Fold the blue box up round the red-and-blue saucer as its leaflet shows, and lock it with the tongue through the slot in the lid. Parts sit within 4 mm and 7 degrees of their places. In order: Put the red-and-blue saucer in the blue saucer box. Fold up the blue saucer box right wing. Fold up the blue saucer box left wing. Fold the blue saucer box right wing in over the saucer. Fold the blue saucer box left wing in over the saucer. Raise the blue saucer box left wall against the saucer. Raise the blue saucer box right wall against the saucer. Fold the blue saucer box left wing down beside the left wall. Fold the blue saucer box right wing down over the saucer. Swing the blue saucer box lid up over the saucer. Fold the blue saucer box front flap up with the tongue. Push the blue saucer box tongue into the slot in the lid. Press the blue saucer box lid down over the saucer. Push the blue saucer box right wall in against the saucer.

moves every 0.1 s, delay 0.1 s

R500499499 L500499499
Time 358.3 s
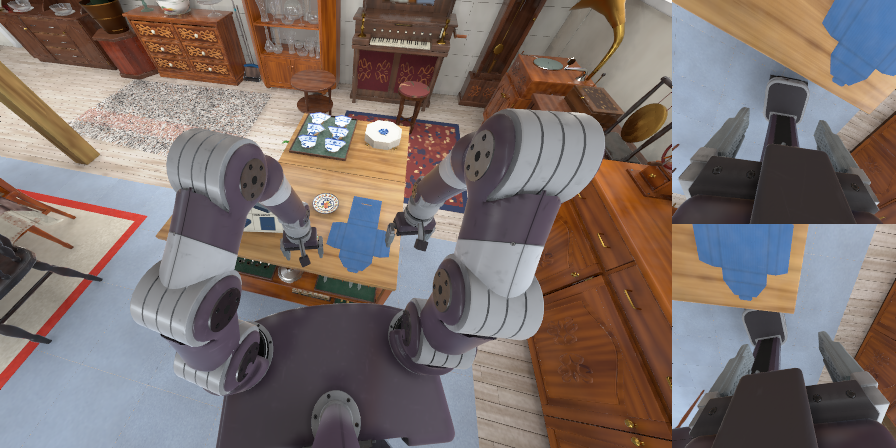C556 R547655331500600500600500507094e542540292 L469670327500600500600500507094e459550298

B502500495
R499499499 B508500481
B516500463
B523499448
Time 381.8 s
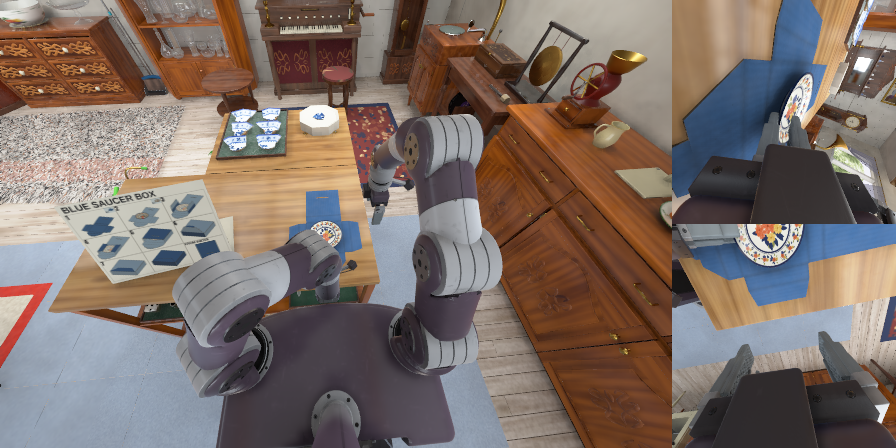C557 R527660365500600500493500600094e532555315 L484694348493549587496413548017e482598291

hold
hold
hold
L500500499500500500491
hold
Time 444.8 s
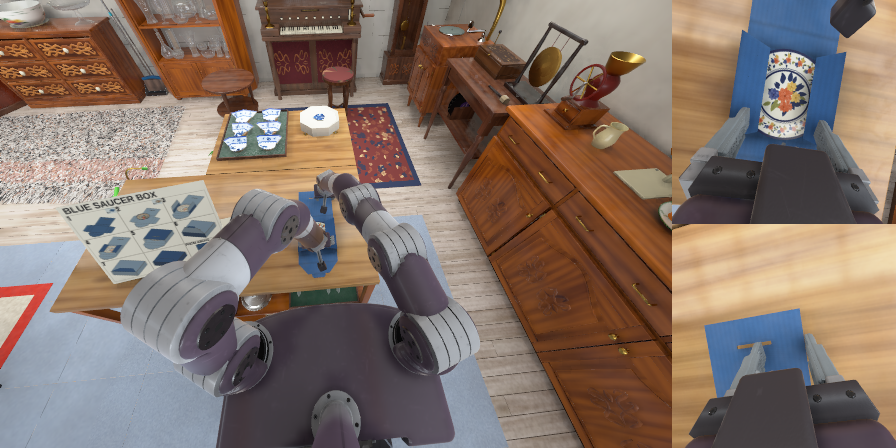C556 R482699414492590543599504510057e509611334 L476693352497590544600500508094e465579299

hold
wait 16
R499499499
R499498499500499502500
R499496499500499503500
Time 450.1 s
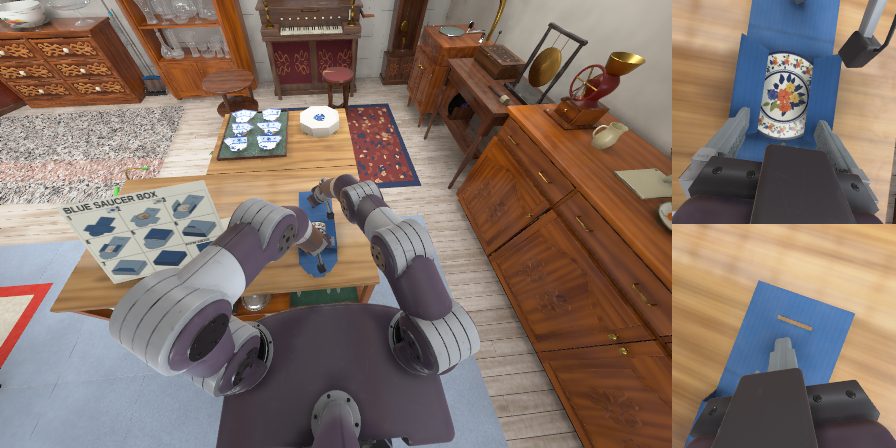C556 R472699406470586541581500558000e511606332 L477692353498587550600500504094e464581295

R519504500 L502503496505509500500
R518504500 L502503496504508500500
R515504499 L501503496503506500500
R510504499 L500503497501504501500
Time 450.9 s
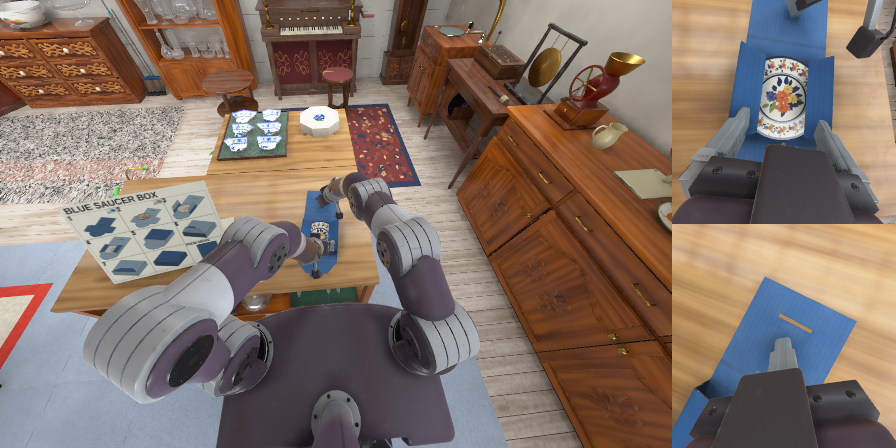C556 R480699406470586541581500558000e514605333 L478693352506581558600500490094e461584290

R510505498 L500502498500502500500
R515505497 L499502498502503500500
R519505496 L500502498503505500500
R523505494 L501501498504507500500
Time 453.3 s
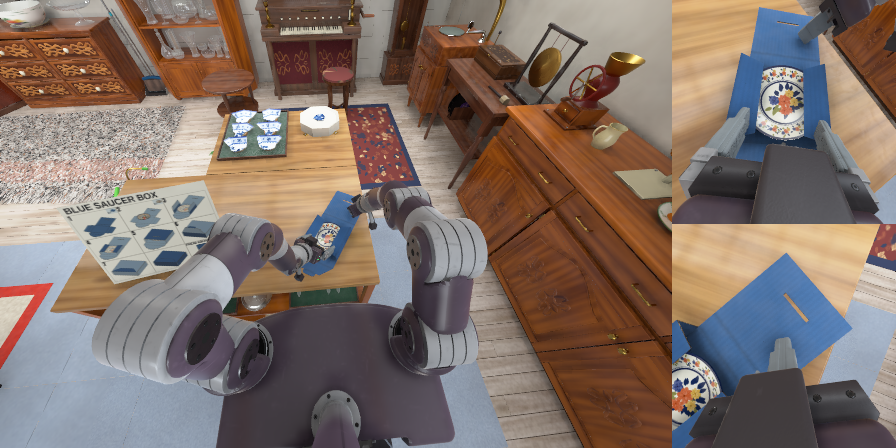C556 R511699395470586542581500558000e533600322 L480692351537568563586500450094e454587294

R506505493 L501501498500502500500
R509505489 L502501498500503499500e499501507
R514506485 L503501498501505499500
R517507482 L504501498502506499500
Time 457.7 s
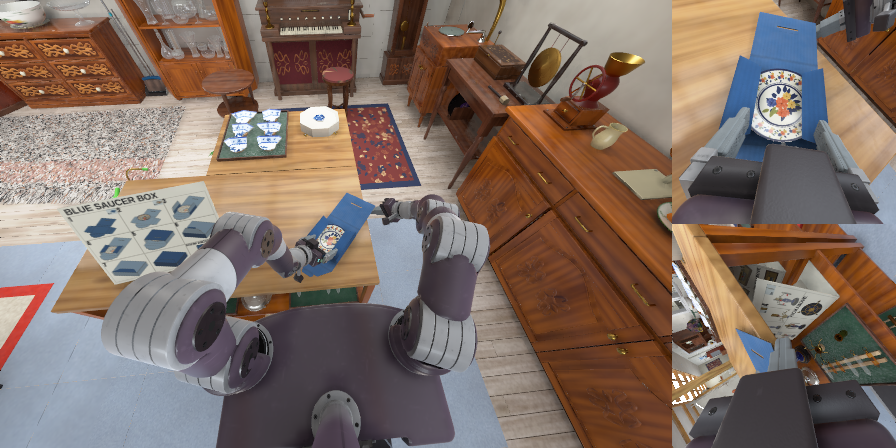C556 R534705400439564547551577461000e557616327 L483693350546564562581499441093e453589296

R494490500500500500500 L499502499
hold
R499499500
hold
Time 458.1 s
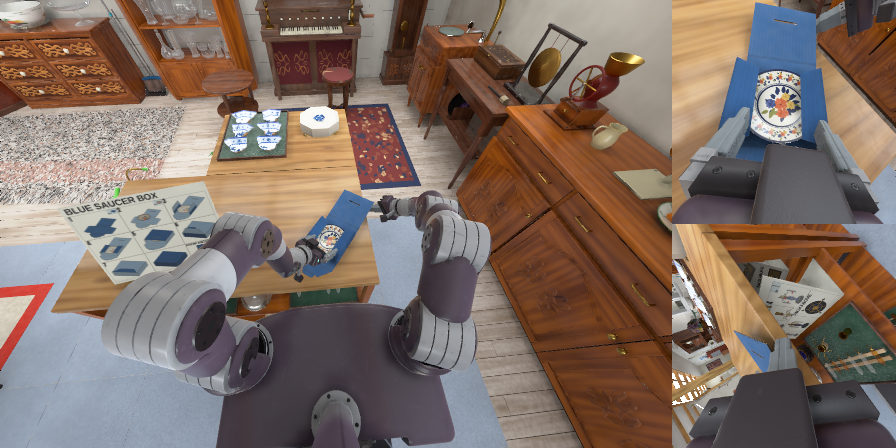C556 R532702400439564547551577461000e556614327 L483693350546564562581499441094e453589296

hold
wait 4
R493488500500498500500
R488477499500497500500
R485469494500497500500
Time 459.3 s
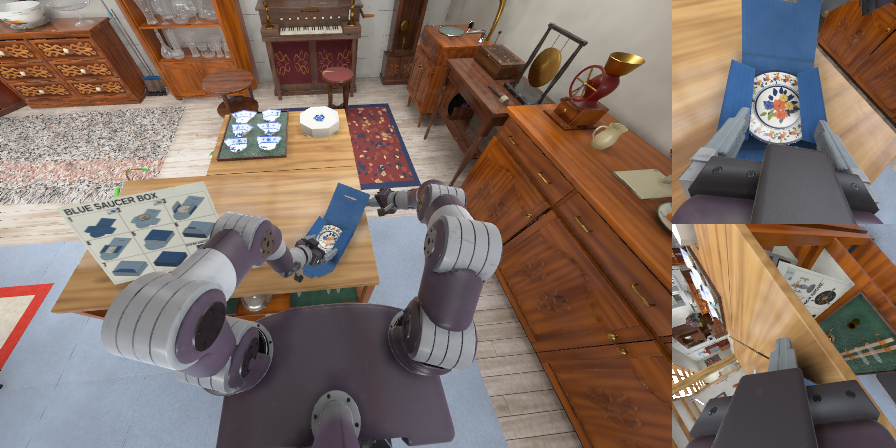C556 R525685395438564545552577463000e551595321 L483693350546564562581499441093e453589296

R478475463
R476482459
R474489457
R476494462 L500502499500500501500
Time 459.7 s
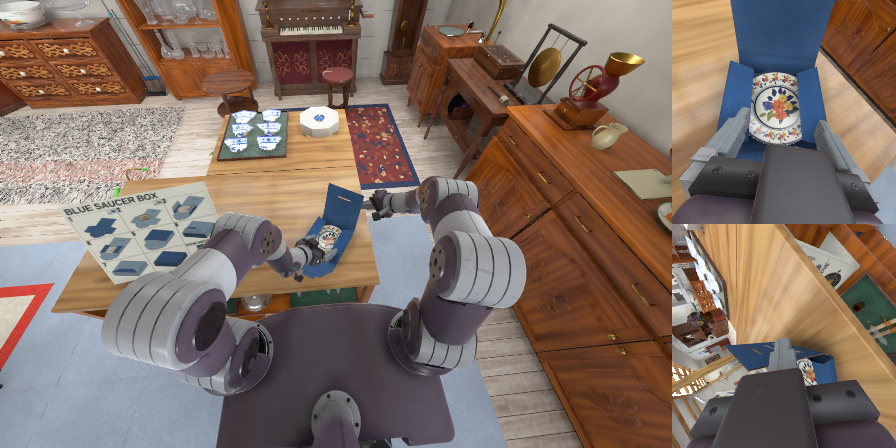C556 R517675381438564546552577463000e546583310 L483693350546564562581499441093e453589297

R478499468
R480504473
R482507476e491496494 Le501501499
R485510478
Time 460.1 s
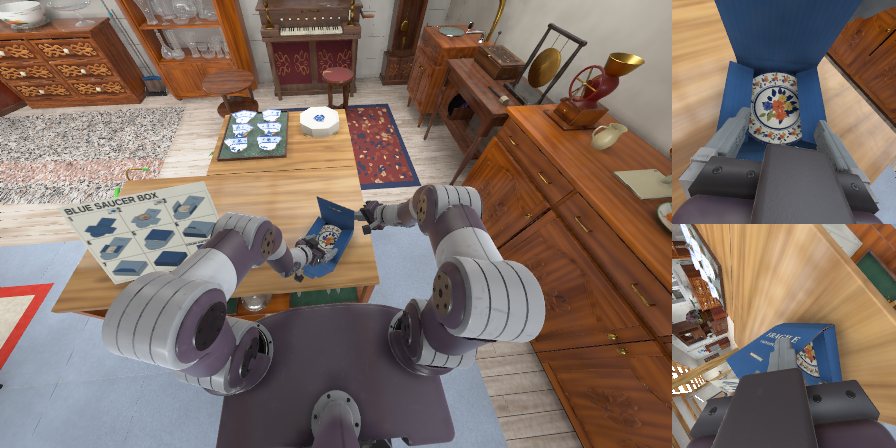C556 R508675368438564545552577463000e541580304 L483693350546564562581499441093e453589296

R488512480
R490513483
R491513486
R492511489
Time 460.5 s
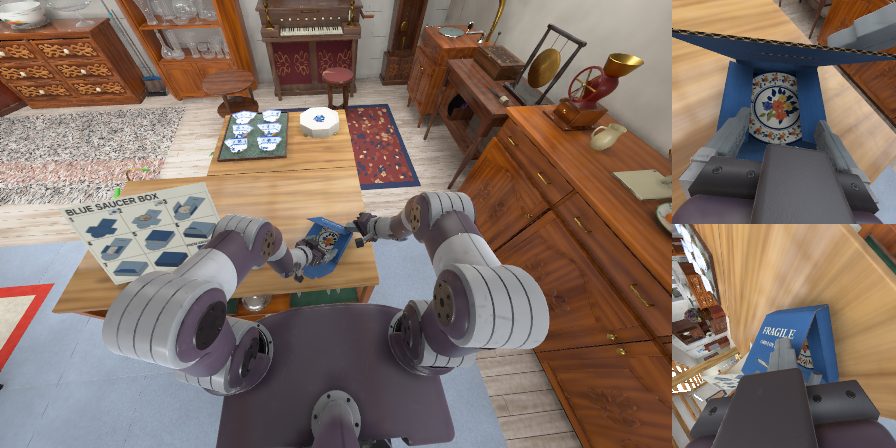C556 R503681361438564545552577463000e539584302 L483694350546564562581499441093e453590296

R495509491
hold
R499501497
hold
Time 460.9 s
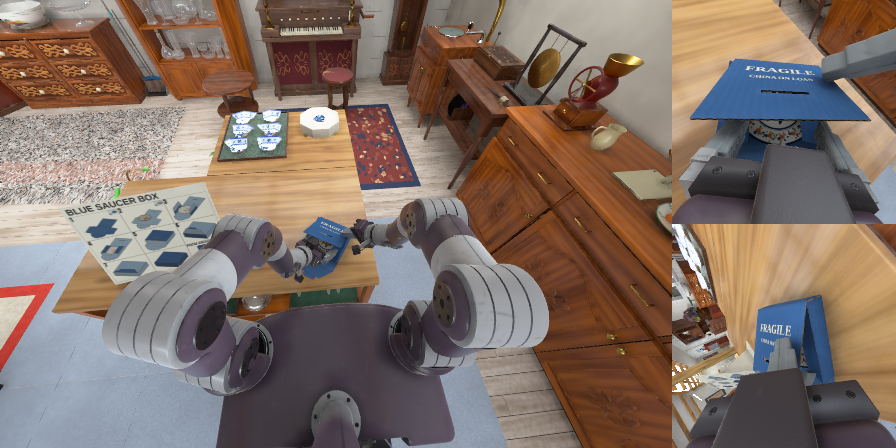C556 R502684358438564545552577463000e538585302 L483694350546564562581499441093e453590296

hold
hold
R498501498500496500500 L500500498
R497503496500493500500 L499498498e502496502
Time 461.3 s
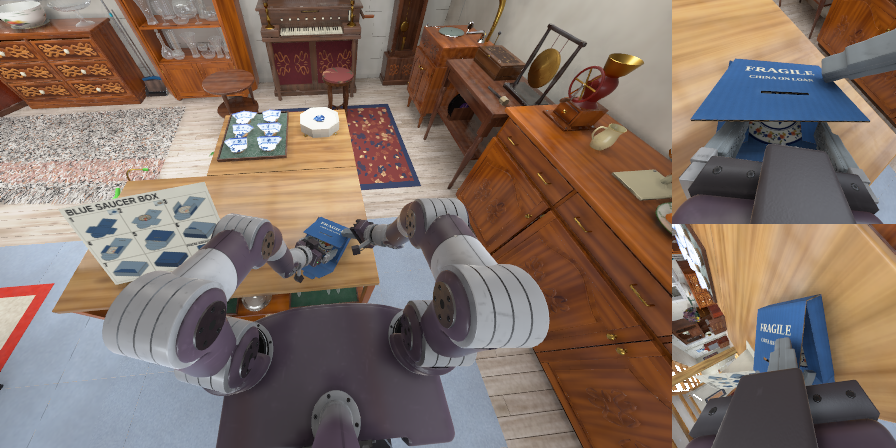C556 R502684358437564544553577463000e539585303 L483694350546564562581499441093e453590296

R497503496 L499498496500500501500
R498503497 L498498494500499501500
R498503497500500499500 L496499490500497501500
R498503497 L494499488500496500500
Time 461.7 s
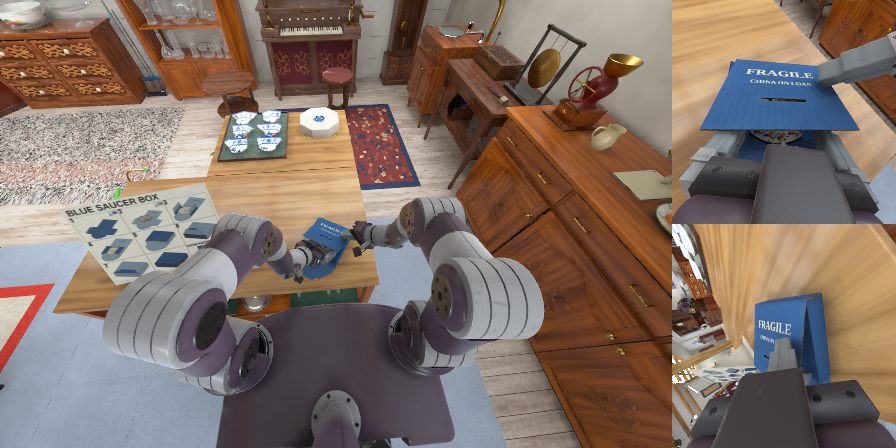C557 R501687357435564541555577466000e538587303 L483693348544564563582500443094e453589295

R498505497499500499500 L493499488500495500500
R498507497 L492500488500495500500
R497506497499500498500 L491501487500495500500
R497507497499500498500 L491501486500494500500
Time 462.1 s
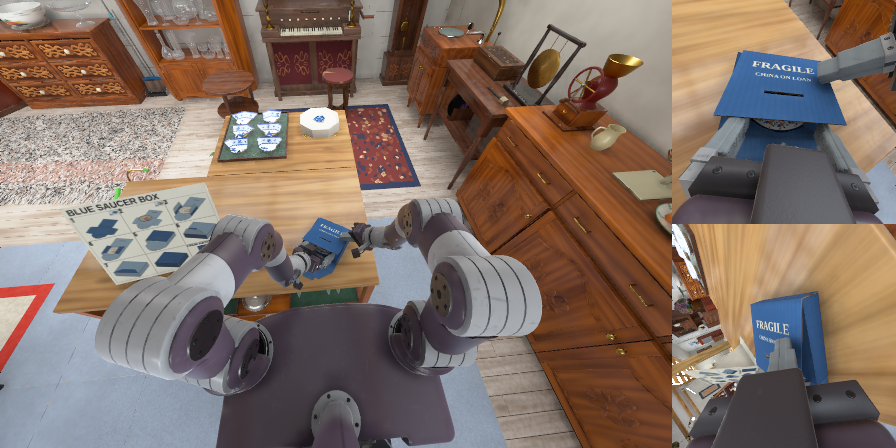C556 R500689356436566540555576465000e538588304 L480693344540564566586500449094e454588294

R498507497499500498500 L491500485500495500500
R499507498499500498500 L493500486500496500500
R498507499499500497500 L494500489501497500500
R498507499 L496500490
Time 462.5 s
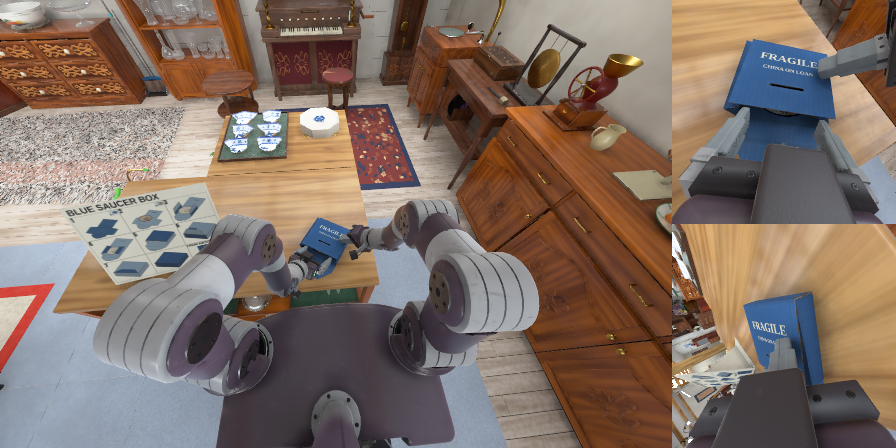C556 R499692356438568539558573464000e537590305 L476694338535564568589499454094e455588294

R498505498499500499500 L497500493
R500504498 L498499496
Re499495521 Le507499525
Le507499525
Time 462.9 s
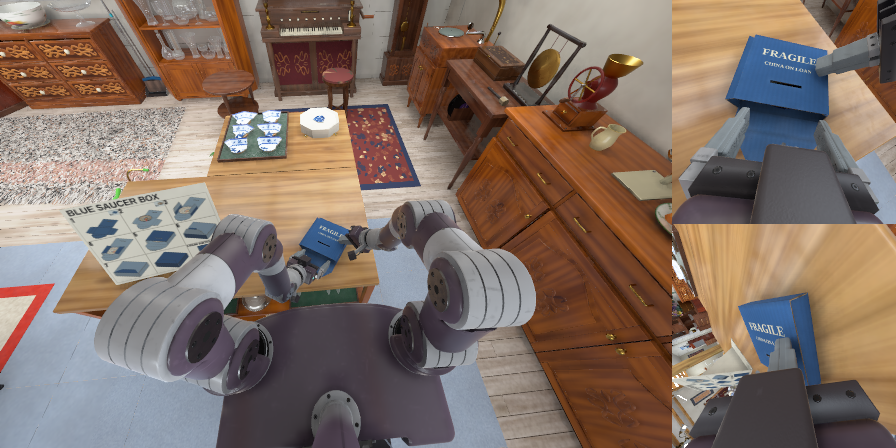C556 R499694356439569539559572464000e536590308 L475694336535564569589500455094e455588295

R500503498 Le505499522
Le506500519
hold
hold
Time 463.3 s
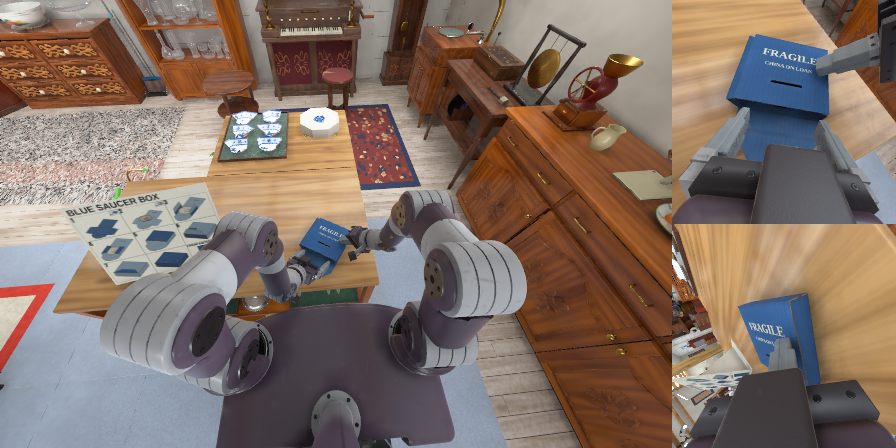C556 R499694356439569539559572464000e536589310 L475694336535564569589500455094e455588296

R500504498 L496496505493502499495
R499504498 L492493509487504497490
L489491512484505497500
L490491512484505497485
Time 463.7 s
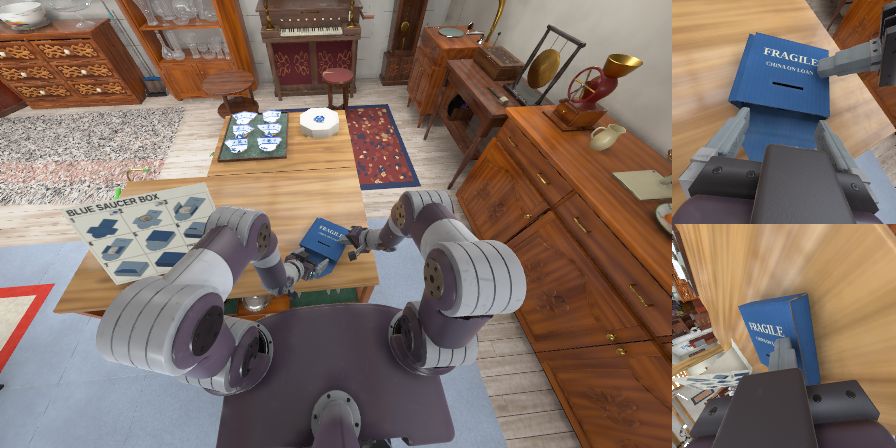C556 R499694356439569539558573464000e536589310 L473692338539570559588492452094e449581299

L490491513483505497500
L490492513483505497479
L490494513484505497500
L491495514484505497495
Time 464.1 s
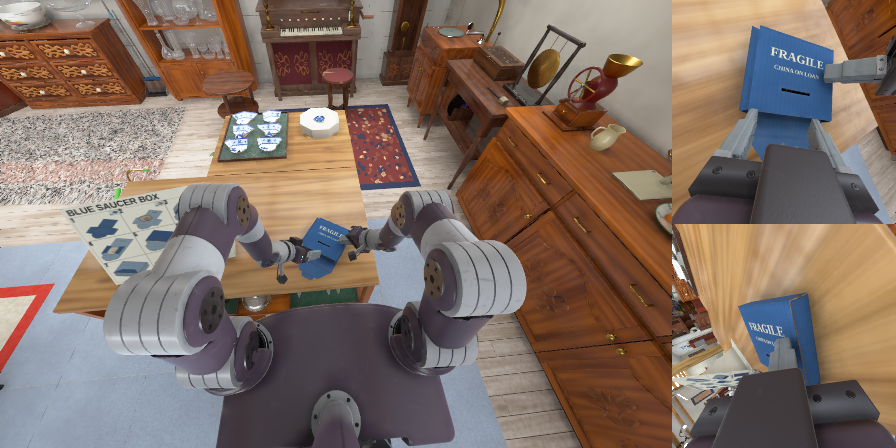C556 R499694356439569539559572464000e536589310 L469689344546580538583477450073e442574307

L493496514484505497500
L495497515484505497495
L496498515485505497500
L497499515485505497495
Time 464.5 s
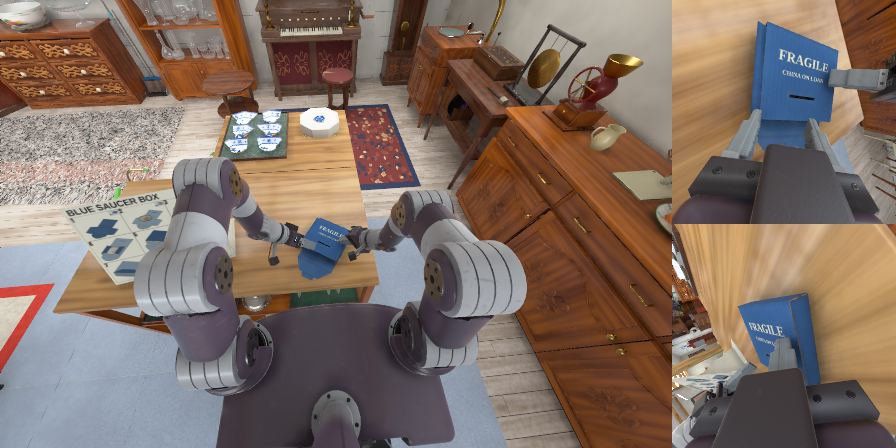C556 R499694356439569539559572464000e536589310 L467687350551584516578462451063e438574318

L498500515484504497500
L498501516484504497495
L499502517484505497500
L499502518484505497494
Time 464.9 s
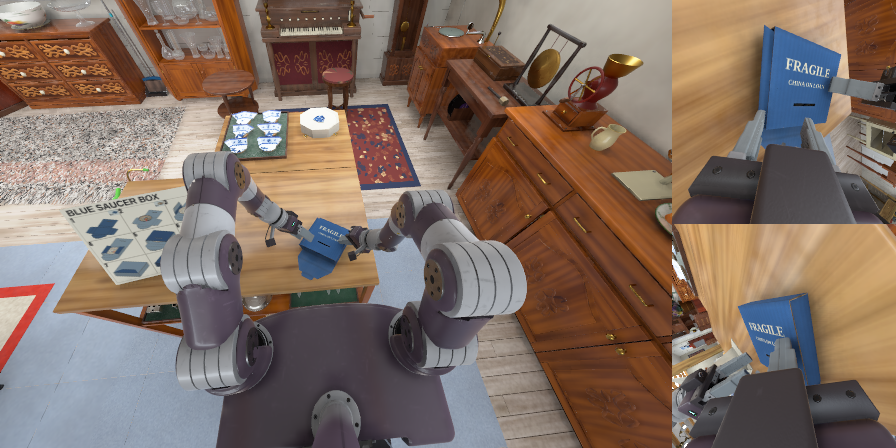C556 R499694356439569539559572464000e536589310 L466688356555583493573448457053e437582327

L500502519484505497500
L501503517486504497500
L503509510491502498500
L505515504
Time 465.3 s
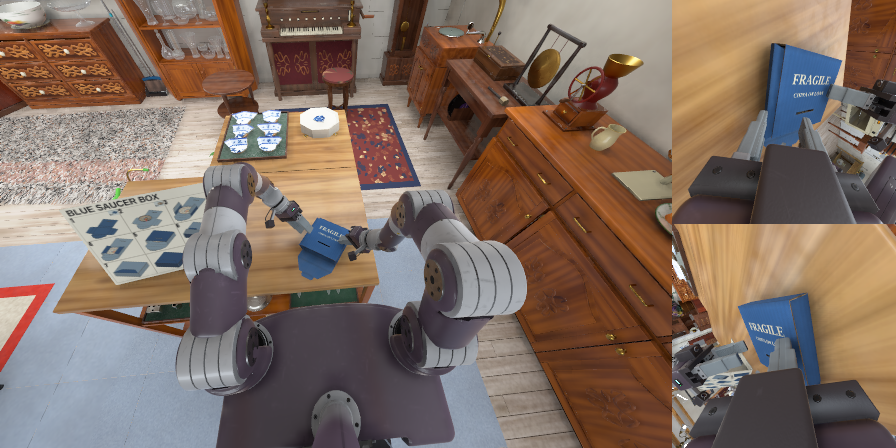C557 R499694355439569539559572464000e536589310 L466689364557577471568436464047e437597332

L507514500
L508510498501500500500
L508505496
L508501496
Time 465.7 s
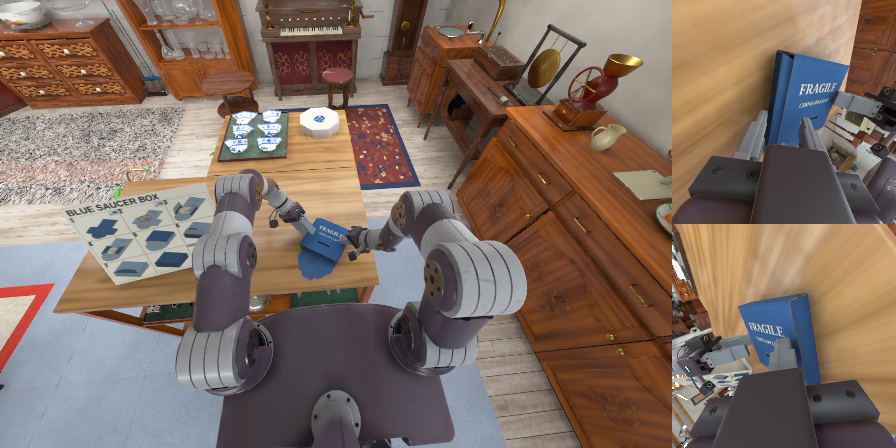C556 R499694355439569539559572464000e536589310 L469695364557577470568436465047e439601333

L508499496
L508500496
L507500496
L506500496
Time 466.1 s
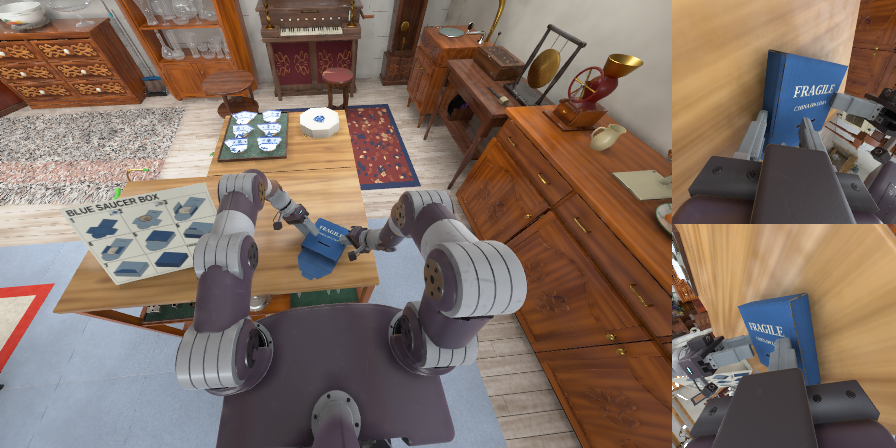C556 R499694355439569539559572464000e536589310 L472695363557577471568436465047e441599333

L507501495
hold
L503500497
hold
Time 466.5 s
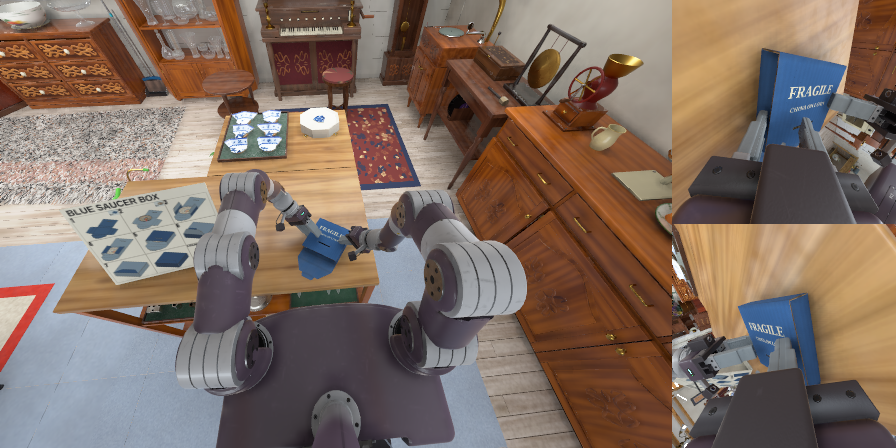C556 R499694355439569539559572464000e536589310 L473695362557577471568436465047e442599333

hold
L499500499
L497499500
L495499501
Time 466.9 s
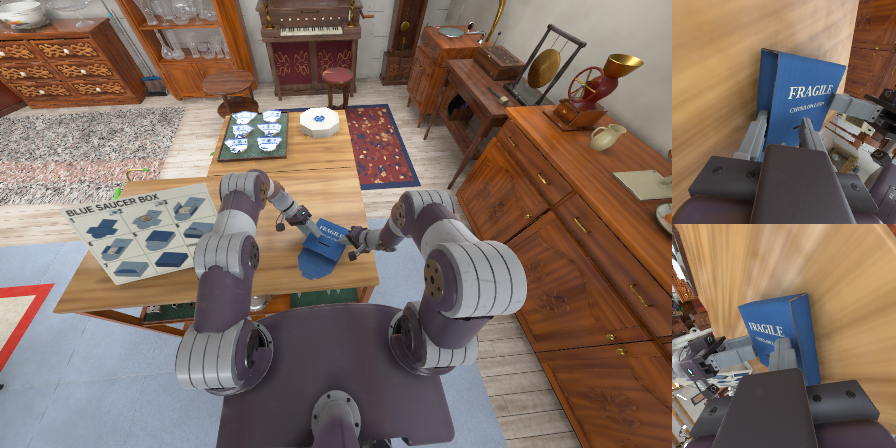C556 R499694355439569539559572464000e536589310 L473695362557577471568436465047e441599333

L493498502
L491497500
L490495497
L487493491502500503500
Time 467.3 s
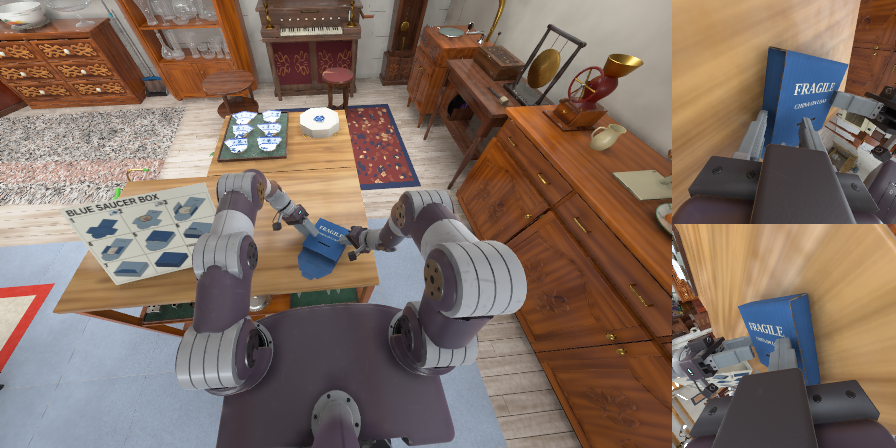C556 R499694355439569539559572464000e536589310 L470694362557577471568436465047e439599333

L485491486503500506500
L490492489502500505500
hold
hold
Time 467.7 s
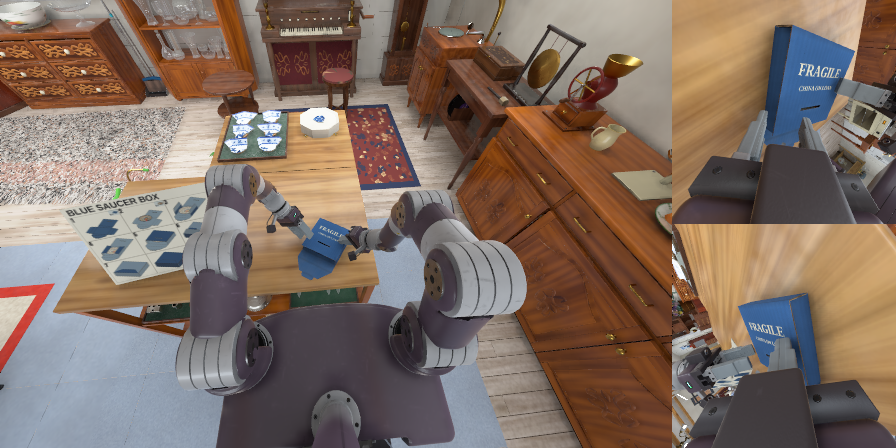C556 R499694356439569539559572464000e536589310 L465691358553581473572441463047e438591331

L500500499
L499499497501500501500
R500503498 L497497488506499503500
R500502498 L494495478511498505503
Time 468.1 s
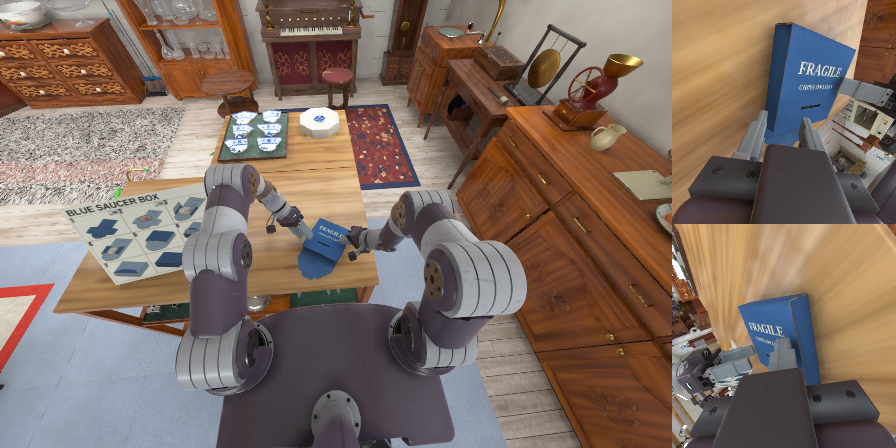C557 R499694355439569539559572464000e536589310 L465691356552582476573443462047e438588329

R500500498 L493494473513497506500
R500499498 L493494473514497507500
L495496474514497507500
L497497474514497507503
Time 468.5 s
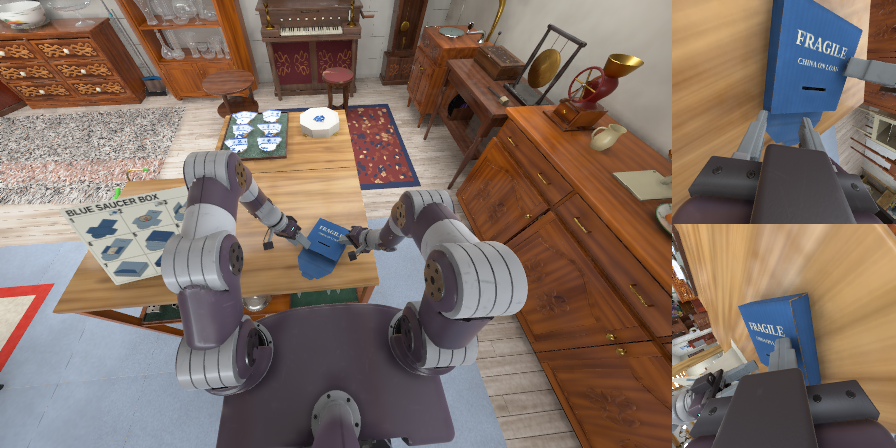C557 R499693355439569538559572463000e536588309 L463689345544589496579459456047e439574321

L500499474513497507503
L502501474513498507494
L503504475513498507500
L503506475513497507500
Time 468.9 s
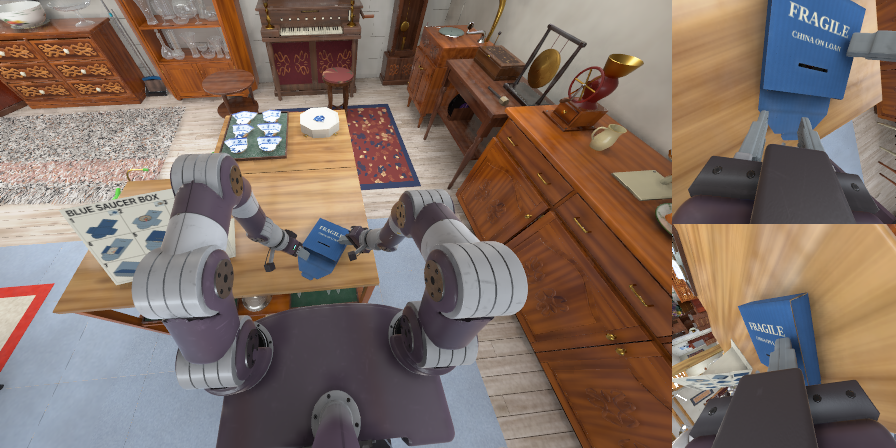C557 R499693355439569538559572463000e536588309 L463690335535592515584476452044e443570309

L505507475513497507500
L507507475514497507500
L509508476514497506500e514514454
L508509478512497505503e515511478
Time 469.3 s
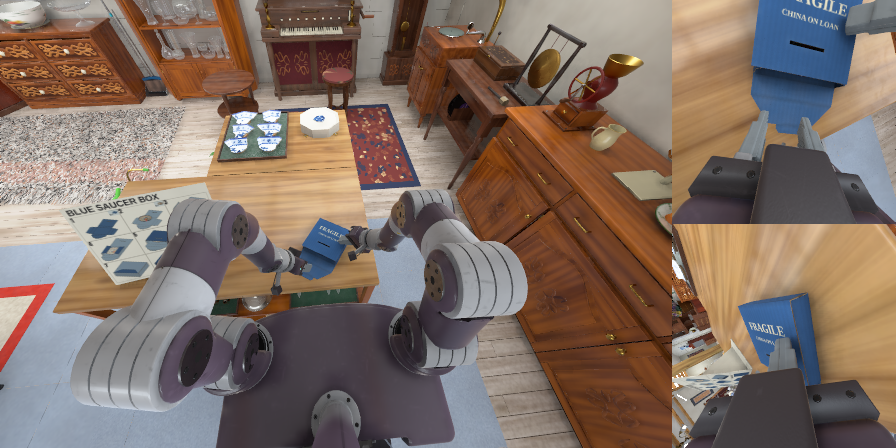C556 R499693355439569538559572463000e536588310 L466693326526590535588493453044e449574287

L503506486507498504500
L499502495503499502496e505502499
hold
hold
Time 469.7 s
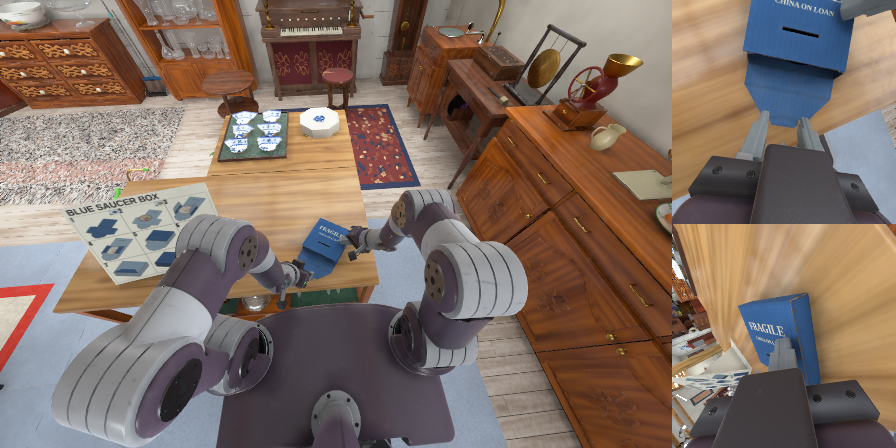C556 R499693355439569538559572463000e536588310 L467695323522588542589500454042e451576286

L500500500
hold
hold
L500501498499500501467
L500502496499500501460e503500505
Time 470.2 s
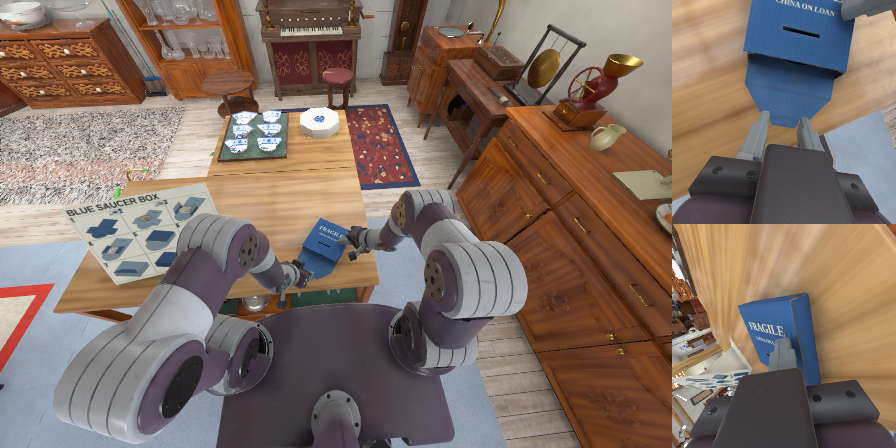C556 R499693355439569538559572463000e536588310 L467695323521589541589500454027e451576286

L500503495498500501473
Re500500500 L500503495498500501500e503500507
L500503495498500501500
L499502496498500501500
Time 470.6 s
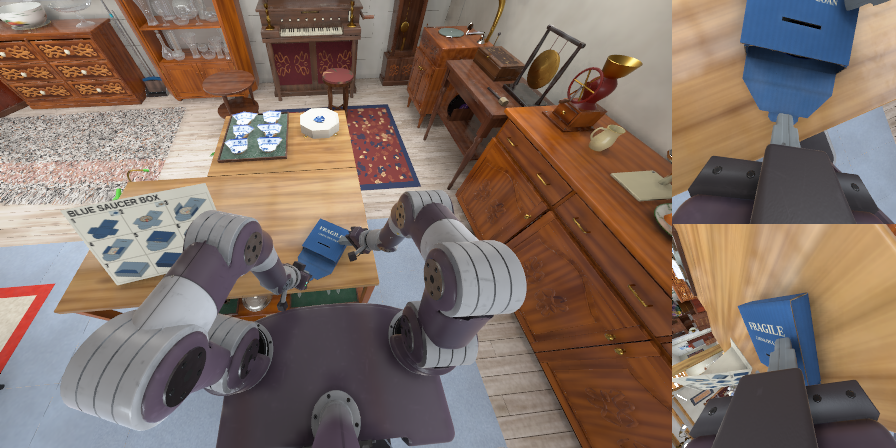C556 R499694355439569538559572463000e536589310 L467698321520590539589500454000e452577288

hold
hold
hold
L504498505504500498538
L507497511508500496540
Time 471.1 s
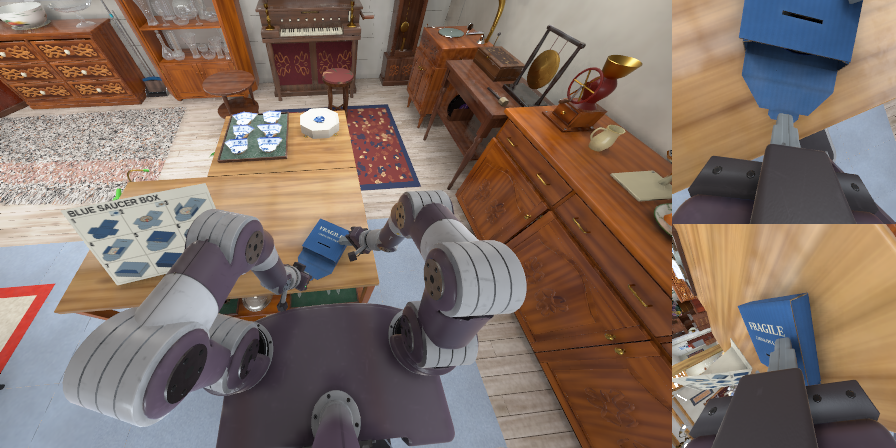C556 R499694355439569538559572463000e536589310 L466698321520590538589500455001e453577289

L508497514511500495540
L508497514511500494540
L508496514511500494538
L508496514511500494500
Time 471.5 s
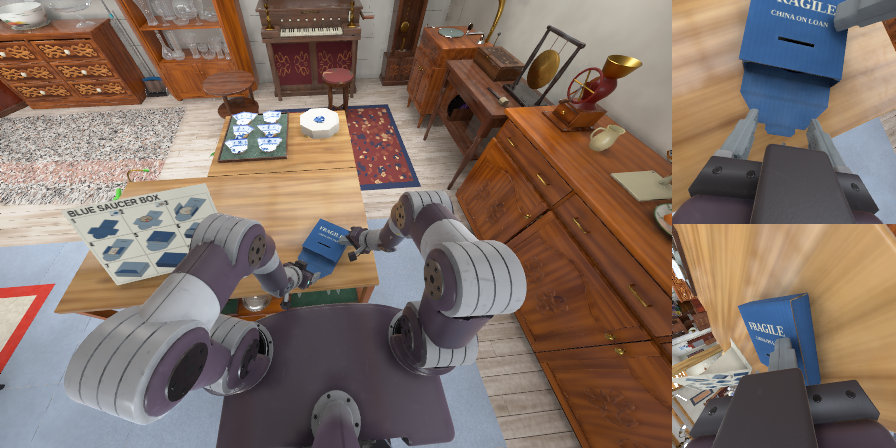C556 R499694355439569538559572463000e536589310 L470697327526582551589500455093e453581290

L508496514511500495500
L508496514511500495500
L508496513511500494500
L507496511511500494500
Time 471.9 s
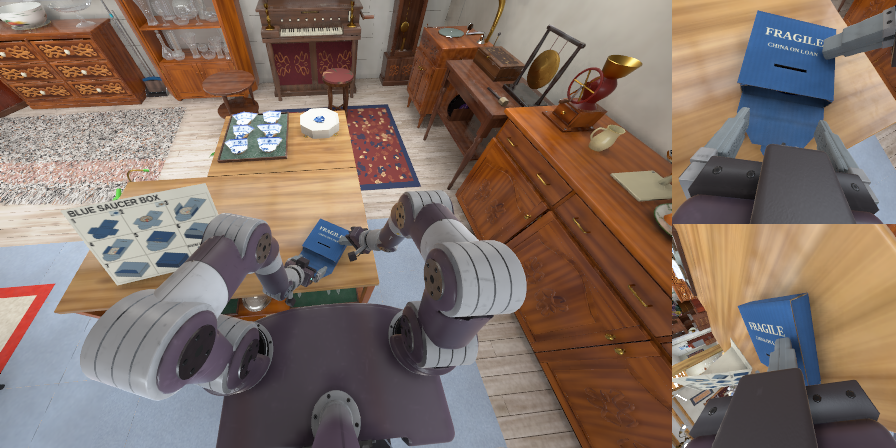C556 R499694355439569538559572463000e536589310 L473695333532571563589500455094e454586293

L504497507
L501499502503500499500
hold
hold
